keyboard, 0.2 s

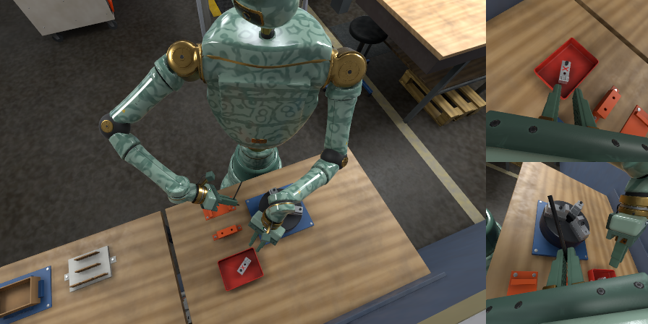R -44 873 273, 84 54 -4, 35 -60 -72, 4. L 36 908 125, -37 79 -48, -80 -1 60, 21. Base. Camera 1029, -1 89 45, 100 1 0

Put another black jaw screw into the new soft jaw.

R> x4 L> a29 f21 s42 q1
